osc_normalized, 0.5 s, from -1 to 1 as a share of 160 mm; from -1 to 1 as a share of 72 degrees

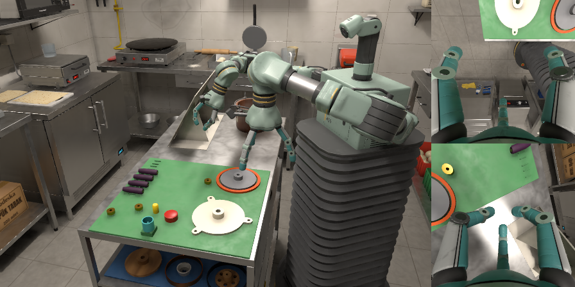R 543 -273 181, 45 0 -89, 11 -99 6, 35, tips 0 -25 146, 22 13 146, -22 12 146. L 491 236 302, 0 0 -100, 0 -100 0, 142, tips 0 82 147, 71 -41 147, -71 -41 147. Base. Camera 823 1020 779, -22 -86 -46, -96 26 -3

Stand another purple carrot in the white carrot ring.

[0.694, 0.238, -0.109, -0.121, -0.152, 0.002, 0.51, 0.000, 0.000, 0.000, 0.000, 0.000, 0.000, 0.000, 0.000, 0.000, -0.001, 0.004, 0.000, 0.000, 0.000, 0.000, -1.00, 0.000, 0.000, 0.000, 0.000, 0.000, 0.000, 0.000, 0.000, 0.000, 0.000, 0.000, 0.000]
